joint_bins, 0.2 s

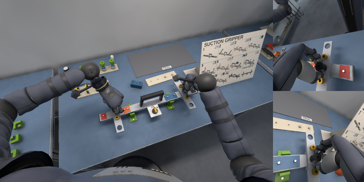R joints 16 23 -22 108 8 -82 35, 536 -214 109, 0 1 -100, 99 -15 -1, 18, tips 15 30 124, 25 63 125, 6 63 125, -10 41 57, -21 41 52. L joints 41 47 -60 106 92 -79 -75, 377 143 109, 0 0 -100, 52 85 0, 19, tips 15 -30 124, 24 -63 124, 6 -64 125, -10 -42 57, -22 -41 51. Torso joints 812. Base. Head 6 57. Camera 120 7 690, 54 6 -84, 10 -99 0

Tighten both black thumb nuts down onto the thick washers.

136 98 124 114 68 85 194 9 128 128 128 128 128 128 128 128 128 128 128 128 128 128 128 148 104 111 108 131 79 61 12 128 128 128 128 128 128 128 128 128 127 127 127 128 128 128 127 128 128 128 128 128
